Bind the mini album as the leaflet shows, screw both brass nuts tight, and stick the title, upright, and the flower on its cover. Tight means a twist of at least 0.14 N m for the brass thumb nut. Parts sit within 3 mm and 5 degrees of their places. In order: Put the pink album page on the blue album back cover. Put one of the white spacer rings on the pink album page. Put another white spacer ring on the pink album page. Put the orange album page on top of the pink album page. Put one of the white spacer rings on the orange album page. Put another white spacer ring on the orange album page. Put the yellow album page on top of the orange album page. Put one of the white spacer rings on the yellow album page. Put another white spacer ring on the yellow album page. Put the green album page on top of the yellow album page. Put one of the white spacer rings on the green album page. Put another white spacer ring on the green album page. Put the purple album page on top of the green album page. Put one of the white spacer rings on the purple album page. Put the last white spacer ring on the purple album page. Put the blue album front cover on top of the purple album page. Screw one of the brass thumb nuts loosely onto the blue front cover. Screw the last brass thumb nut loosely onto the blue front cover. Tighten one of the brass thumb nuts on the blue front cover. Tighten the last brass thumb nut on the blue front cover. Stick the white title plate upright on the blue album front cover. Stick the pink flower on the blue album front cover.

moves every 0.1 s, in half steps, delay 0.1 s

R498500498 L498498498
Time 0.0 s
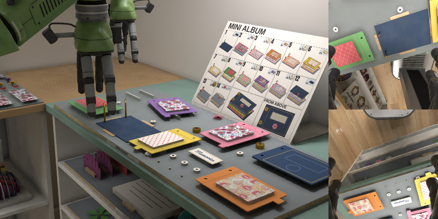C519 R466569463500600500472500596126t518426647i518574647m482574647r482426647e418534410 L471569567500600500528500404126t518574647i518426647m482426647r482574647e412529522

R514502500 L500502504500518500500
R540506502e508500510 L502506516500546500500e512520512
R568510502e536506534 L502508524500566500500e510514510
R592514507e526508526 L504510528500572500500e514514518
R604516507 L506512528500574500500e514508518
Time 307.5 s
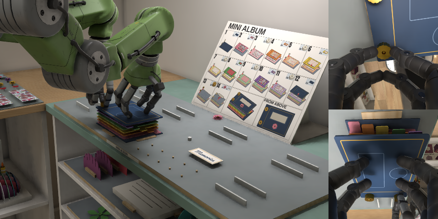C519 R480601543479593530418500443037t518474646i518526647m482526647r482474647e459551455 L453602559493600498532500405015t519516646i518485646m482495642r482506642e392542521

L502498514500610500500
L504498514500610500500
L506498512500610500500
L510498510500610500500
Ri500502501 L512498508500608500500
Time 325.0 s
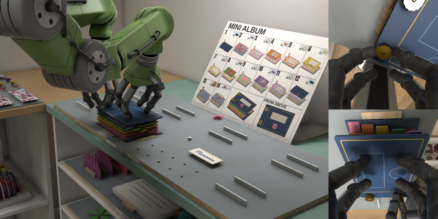C519 R480601542479593530418500443036t518474646i518526647m482526647r482474647e459551455 L455602557496600494586500449018t518517647i518483647m482485647r482516646e392533521

Lt500489495i500518492m500516493r500485494
Lt500485493i500525488m500521489r500480490
Li500523489m500515492r500485492
Lt500484493i500524489m500513494r500487494
hold
Li500524489r500487494
Ri500502501
L498498500500508500500i500523490m500511494r500488494
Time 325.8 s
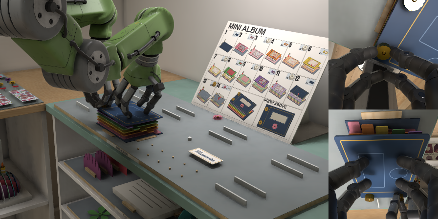C519 R480601543479593530418500443037t518474646i518526646m482526647r482474647e459551455 L455602557496600494586500449015t518515646i518485646m482495642r482506643e392533521

L494498502500548500500t501485494i500522491m500511495r500489495
L490498506500590500500m500510495
Ri500502502 L488498510500610500500t500486494i500521491r500490495
L490498514500616500500t500487495i500521491m500509496
L496498516500616500500i500520492m500508496r500491496
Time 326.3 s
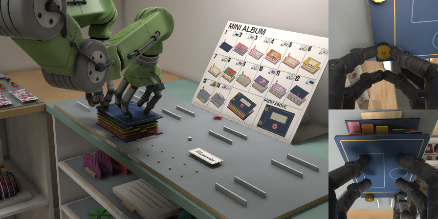C519 R480601543479593530418500443037t518474646i518526647m482526647r482474647e459551455 L453602559493600497539500408015t519515646i518485646m482495643r482507643e391535521

L498498516502616500500t500488495i500519492r500492496
L502498514502616500500i500518492m500507497r500493497
L506498514500618500500t499489495i500517493m500506497r500494497
L510498512500618500500t499489496m500505498
L512498510500616500500i500516494r500494498
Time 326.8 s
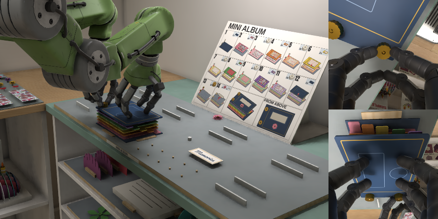C519 R480601543479593530418500443037t518474646i518526647m482526647r482474647e459551455 L454602563494600505438500422015t519516646i518485647m482495643r482507643e391540521

L514498508500616500500
Ri500501501 L514498504500616500500t500490496r500495498
L516498500500616500500i501515494m500504498
Ri500502500 L516498498500616500500t500491496i501514494r500496498
L516498494500618500500t500491497i501513495m500503499r500497499
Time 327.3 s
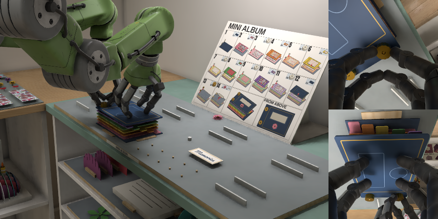C519 R480601542479593530418500443036t518474646i518526647m482526647r482474647e459551455 L458602565501600507401500516016t518516646i518485647m482495643r482507644e391545521

L514498490500618500500t500492497i501513495m500503499
L512498486500616500500i501513495
Ri500501501 L508498486500616500500i501513495m500502499r500497499
L506498484500616500500i501512495r500498499
L502498482500616500500t500492497i501512496
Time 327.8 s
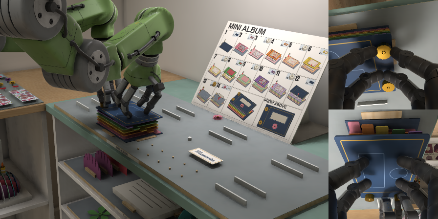C519 R480601543479593530418500443037t518474646i518526646m482526647r482474647e459551455 L462602562507600502466500594016t518516647i518484647m482494643r482508644e392549521

L498498482500616500500i501511496m500502499
L496498482500618500500i501511496
L492498484500616500500i501511495r500498499
L488498486500616500500
L486500488500616502500
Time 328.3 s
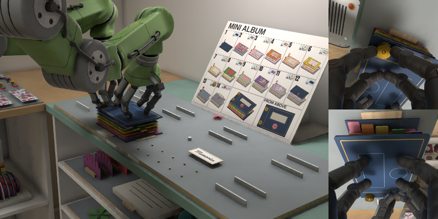C519 R480601543479593530418500443037t518474646i518526646m482526647r482474647e459551455 L461602558506600495566500575016t519516647i518484647m482494643r482508644e392552521

L486498492500608502500i501512496
L490498496500570500500i501513496m500503499r500497499
Lt499491496i501513495r500496498
L498498498500504500500i501514495
Lt499492497i501513495r500497499
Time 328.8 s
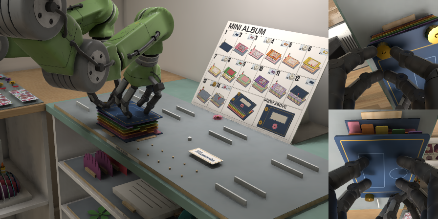C519 R480601543479593530418500443037t518474646i518526646m482526647r482474647e459551455 L458602556502600493597500522016t519516646i518484647m482494643r482508644e393553522

Lt500494498i501510496m500502499r500498499
Lt500498499i500503499m500501500r500499500
Lt500501500i500499500m500499500r500501500
Lt500501500i500499500
Lt500502500i500498500m500498500r500502500
Lt500502500i500498500m500497500r500503500
Ri500501502 Lt500505500i500494500m500491501r500508501
Lt500505500m500487502r500511502
Lm500488502r500511502
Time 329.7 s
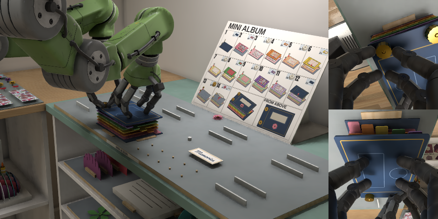C519 R480601543479593530418500443036t518474646i518526646m482526647r482474647e459551455 L458602556501600493597500522023t519520647i518481647m482490644r482511644e393553522

Ri500501501 Lm500491502
Lr500505501
Lm500497501
hold
Ri500502500
hold
L500500500500494500500
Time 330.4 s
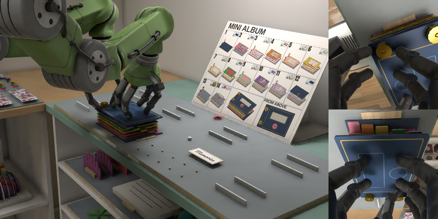C519 R480601542479593530418500443036t518474646i518526647m482526647r482474647e459551455 L458602556501600493597500522031t519524647i518477647m482477647r482523646e393553522

L506500502500456500500
L510498504500416500500
L512498506500396500500
L510498508500392500500
L508498512500390500500
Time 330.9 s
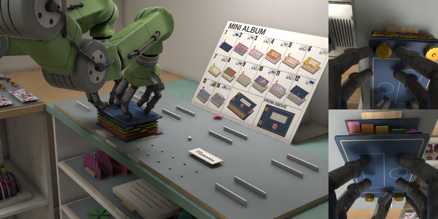C519 R480601543479593530418500443037t518474646i518526646m482526647r482474647e459551455 L460602557505600494575501567031t519524647i518477647m482477647r482523646e392552522

L506500514500390500500
L504500514502390500500
L500500514502392500500
L496498514500392500500
L492498514500392498500
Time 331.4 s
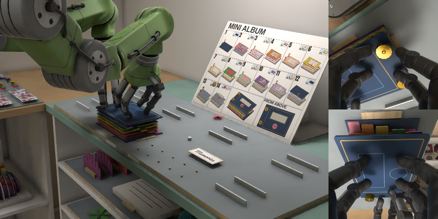C519 R480601543479593530418500443037t518474646i518526646m482526647r482474647e459551455 L462602561507600501484500599031t519524647i518477647m482477647r482523646e392548521

L490498512500390500500
Ri500501501 L488500510500390500500
L486500506500392500500e498492500
L484500504502392500500
L484498502502390500500
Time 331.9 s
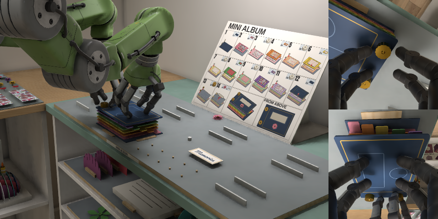C519 R480601543479593530418500443036t518474646i518526646m482526647r482474647e459551455 L459602565503600506408500540031t519524647i518477647m482477647r482523646e391545521

L484498498500390500500
L484500494500390500500
L486500492500390500500
L488500490500392500500
L488500488500392500500
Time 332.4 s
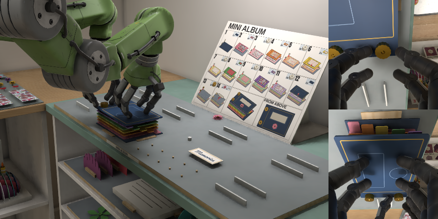C519 R480601542479593530418500443036t518474646i518526646m482526647r482474647e459551455 L455602564496600506417500444031t519524647i518477647m482477647r482523646e391540521

L490500486500390500500
L494500484500390500500
L498498482500392500500
L500498482500392500500
L504500482500390500500
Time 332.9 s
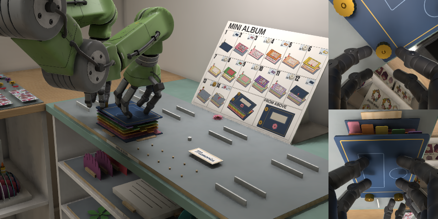C519 R480601542479593530418500443036t518474646i518526646m482526647r482474647e459551455 L453602560492600500502500400031t519524647i518477647m482477647r482523646e392534521

L506500486500390500500
Ri500502501 L510500488500390500500
L512502490500398500500
L508502494500436500500
L502500496502476500500
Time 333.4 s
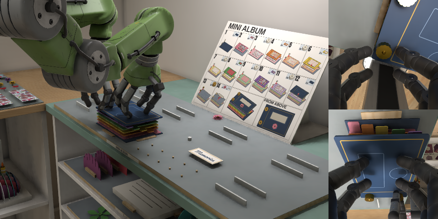C519 R480601542479593530418500443036t518474646i518526646m482526647r482474647e459551455 L455602557496600494584500446031t519524647i518477647m482477647r482523646e392533521

hold
hold
Lt500497500i500504499m500503500r500498500
Lt500492500i500510499m500508500r500492500
Lt500489500i500506500m500511500r500489500
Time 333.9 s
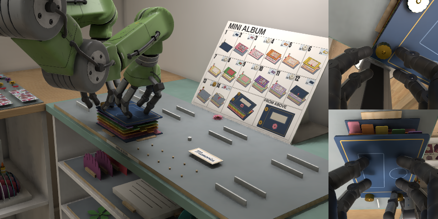C519 R480601542479593530418500443036t518474646i518526646m482526647r482474647e459551455 L455602556496600494590501456029t519523647i518478647m482478647r482522646e392533521

Lt500495500i500505500m500505500r500494500
Lt500498500i500499500m500505500r500495500
Lt500494497i500510496m500507497r500493497
Lt500483492i500524489m500522489r500479490
Lt500474487i500536480m500532480r500468481
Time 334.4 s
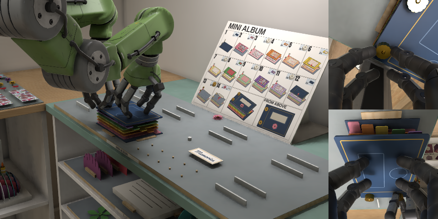C519 R480601542479593530418500443036t518474646i518526646m482526647r482474647e459551455 L455602556496600494590501455017t519516647i518484646m482489645r482511645e392533521

Lt500473486i500537479m500528482r500472482
Lr500474484
Li500535480m500525485r500475485
Lt500475487m500524485r500476485
Ri500502502 Li500534481m500524486r500477486
L498498500500506500500
L494498502500538500500t500476488i500533482m500523487
Ri500502501 L490498506500572500500r500478486
L490498510500592500500m500522486r500478487
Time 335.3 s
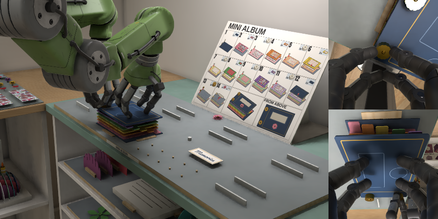C519 R480601542479593530418500443036t518474646i518526647m482526647r482474647e459551455 L455602557496600494584500446014t519515646i518485646m482495643r482505643e392534521

L492498510500590500500
L496498506500556500500t499477489i500532483m500522487
L498498502500522500500
Ri500502500 Li500531484m500521488r500479488
hold
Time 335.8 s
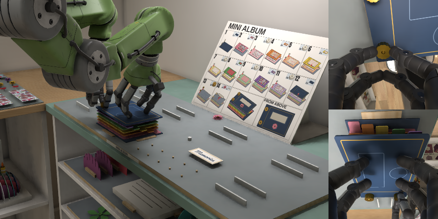C519 R480601543479593530418500443036t518474646i518526647m482526647r482474647e459551455 L453602559493600497540500408014t519515646i518485646m482495643r482505643e391536521

L500500500500506500500
L498500504500534500500
L496498508500560500500t499478489m500520488r500480488
L498498506500548500500
Ri500502501
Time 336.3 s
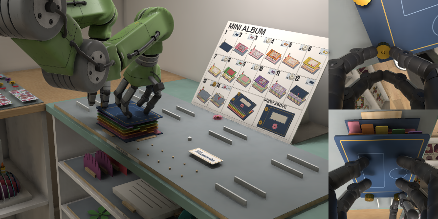C519 R480601543479593530418500443037t518474646i518526646m482526647r482474647e459551455 L453602560493600499518500402014t519515646i518485646m482495643r482505643e391537521

hold
hold
hold
L500500504500536500500
L500500508500566500500
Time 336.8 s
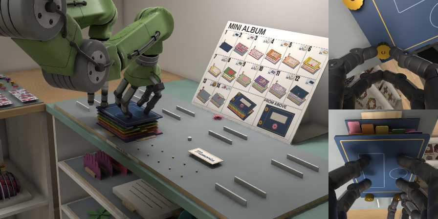C519 R480601543479593530418500443037t518474646i518526646m482526647r482474647e459551455 L453602560493600499510500401014t519515646i518485646m482495643r482505643e392537521

L500498506500552500500
Ri500502502
Le498534498
hold
Ri500501501 Le498522498
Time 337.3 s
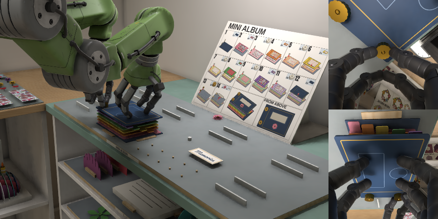C519 R480601543479593530418500443037t518474646i518526647m482526647r482474647e459551455 L453602561493600502479500402014t519515646i518485646m482495643r482505643e391540521

hold
hold
L502500504500536500500
L502500508500564500500
L502498504500550500500
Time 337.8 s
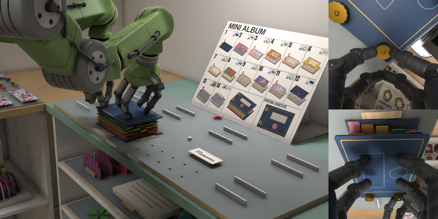C519 R480601542479593530418500443036t518474646i518526647m482526647r482474647e459551455 L453602562493600502470500405014t519515646i518485646m482495643r482505643e392542521

L502498500500520500500
Le498510498
hold
hold
Ri500502500 L502500502500536500500
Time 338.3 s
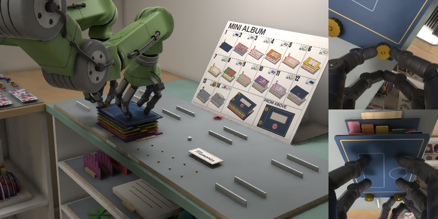C519 R480601542479593530418500443036t518474646i518526647m482526647r482474647e459551455 L454602563494600504450500413014t519515646i518484646m482495643r482505643e391544521

L506500506500566500500
L504498504500552500500
hold
hold
Ri500501501
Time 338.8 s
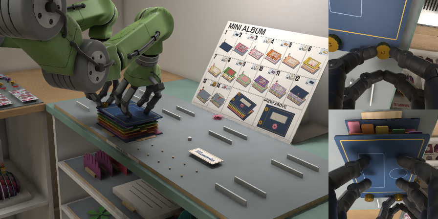C519 R480601543479593530418500443037t518474646i518526646m482526647r482474647e459551455 L454602564495600506426500433014t519515646i518484646m482495643r482505643e391546521

hold
hold
L504500500500536500500
L508500504500566500500
L506498502500552500500
hold
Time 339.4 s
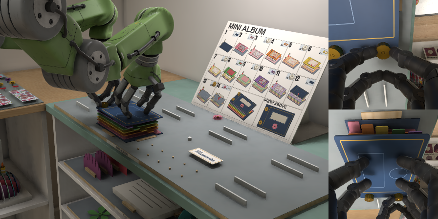C519 R480601543479593530418500443037t518474646i518526646m482526647r482474647e459551455 L456602565497600507410500456014t519515646i518485646m482495643r482505643e392547521

Ri500501502
hold
L500498498500506500500
Ri500501501 L504498498498534500500
L508498500498560500500
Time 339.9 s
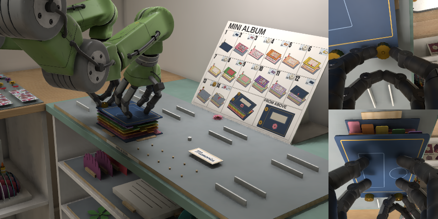C519 R480601542479593530418500443036t518474646i518526647m482526647r482474647e459551455 L456602565497600507407500463014t519515646i518484646m482495643r482505643e392547521

L506498500500548500500
hold
hold
L500498498500502500500
Ri500501500 L500498498500508500500
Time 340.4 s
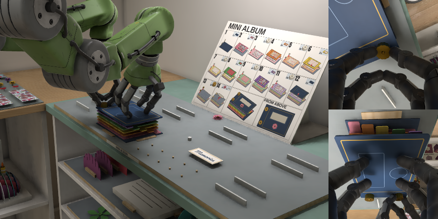C519 R480601542479593530418500443037t518474646i518526647m482526647r482474647e459551455 L457602565499600507401500488014t519515646i518484646m482495643r482505643e392548521

L504498498500534500500
L508498498500556500500
L506498496500544500500
hold
hold
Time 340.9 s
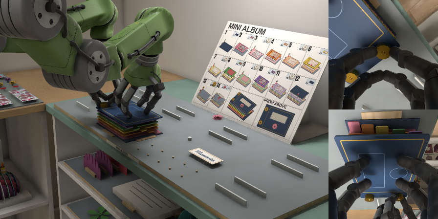C519 R480601543479593530418500443037t518474646i518526646m482526647r482474647e459551455 L458602565501600507401500516014t519515646i518484646m482495643r482505643e392549521

hold
L504498496500532500500
L506498496500556500500
L504498496500544500500
Ri500500501 L502500496498518500500
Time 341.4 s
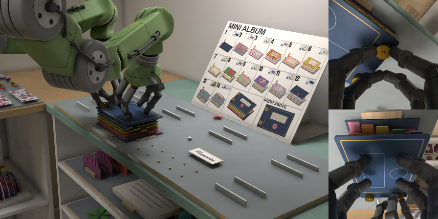C519 R480601543479593530418500443037t518474646i518526646m482526647r482474647e459551455 L459602565503600507408500540015t519515646i518484646m482495643r482505643e392550521

Rt501500500
L498498498
L500498498500504500500
L502498496500524500500
Ri500500501 L504498494500542500500
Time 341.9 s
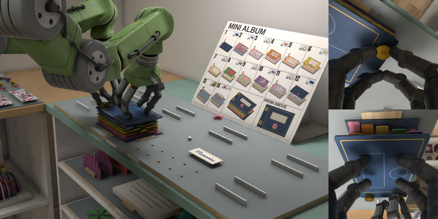C519 R480601542479593530418500443037t519474646i518526646m482526647r482474647e459551455 L459602564503600506411500545015t519515646i518484646m482495643r482505643e392550521

L504498496500534500500
Le500516500
Rt499501500 L498498496500504500500
hold
hold
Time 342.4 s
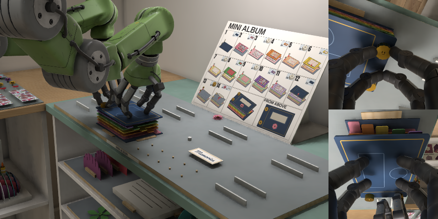C519 R480601542479593530418500443036t518474646i518526647m482526647r482474647e459551455 L460602564504600505421500561015t519515646i518484646m482495643r482505643e392552522

L502498496500524500500
Rt501499500 L504498494500544500500
L502498494500536500500
hold
hold
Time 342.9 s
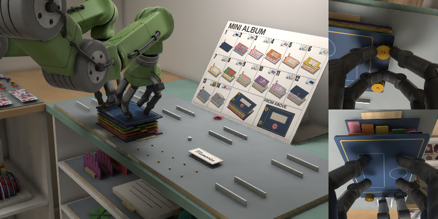C519 R480601542479593530418500443036t519474646i518526647m482526647r482474647e459551455 L461602563506600504435500576015t519515646i518484646m482495643r482505643e392553522

hold
L500498496500522500500
Rt499500500 L502498494500538500500
L502498494500530500500i501532483
hold
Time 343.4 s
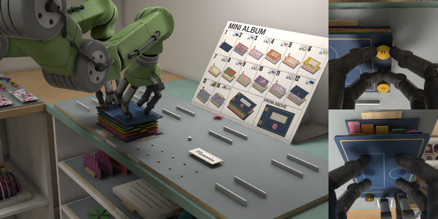C519 R480601542479593530418500443036t518474646i518526647m482526647r482474647e459551455 L461602563506600503449500586015t519515646i518484646m482495643r482505643e392553522

hold
L500498496500522500500
Rt501500500 L500498492500538500500i501532483
L500498494500530500500t499478490i501532483
Li501532483
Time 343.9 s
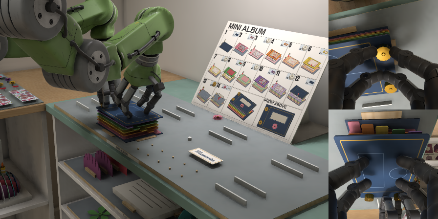C519 R480601542479593530418500443036t518474646i518526647m482526647r482474647e459551455 L461603562506600502465500594014t519515646i518485646m482495643r482505643e392554522

L504498500i501530484
Li501530484r500480489
Ri500502501 Lt500484493i501523489m500515492r500485492
Lt500494498i500508497m500505498r500495498
Lt500501500i500499500m500499500r500501500
Lt500501500i500499500m500499500r500501500
Ri500502501 Lt500501500i500499500m500499500r500501500
Lt500502500i500498500m500498500r500502500
Ri500503501 Lt499505500i500495500m500492501r500508501
Lt499508500i500492500m500487502r500512502
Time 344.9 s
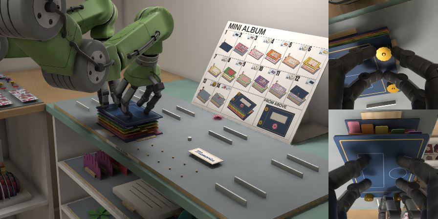C519 R480601542479593530418500443036t519474646i518525647m482526647r482474647e459551455 L461602562507600502468500595019t519518647i518483647m482493643r482508644e392554522

Li500494500m500487502r500512502
Lt500502500i500497500m500490502r500509502
hold
Lm500497501r500503501
hold
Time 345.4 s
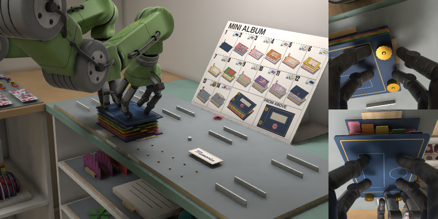C519 R480601543479593530418500443036t519474646i518526647m482526647r482474647e459551455 L462602562507600502467500595032t519524647i518476647m482478646r482522646e392554522

hold
Lt500494500i500506500m500505500r500495500
Lt500488500i500511500m500511500r500489500
Lt500496499i500505499m500505499r500495499
Lt500487495i500518493m500518493r500482493
Lt500479488i500530484m500528484r500471484
Lt500472485i500537478m500534479r500465479
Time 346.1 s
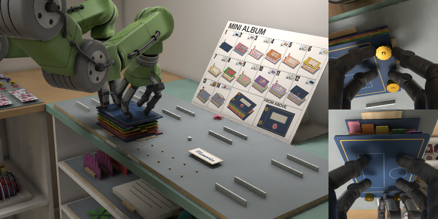C519 R480601543479593530418500443036t519474646i518526647m482526647r482474647e459551455 L462602562507600502467500595019t519517646i518483646m482486645r482514645e392554522

Lt500476488i500533482m500522487r500478487
Lt500474487i500535480m500524486r500476485
Lt500473486i500536478m500526484r500475484
hold
Lt499474486
L502496498500512500500
L504496496500532500500
L506496494500536500500
